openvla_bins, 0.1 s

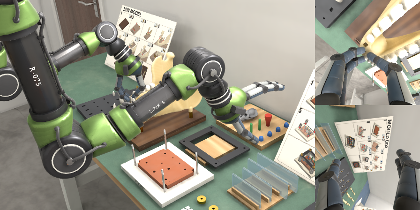R 268 20 1026, 85 18 50, 32 -92 -21, 126, tips 0 -75 146, 12 74 147, -12 74 147. L -90 -28 1408, 5 88 48, 98 4 -18, 2, tips 0 7 143, 12 -13 146, -12 -10 145. Base. Camera 809, -10 -87 -49

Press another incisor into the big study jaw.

128 128 128 128 128 128 255 128 128 128 128 128 128 128 128 128 128 127 128 128 128 128 5 128 128 128 128 128 128 128 127 128 128 128 128
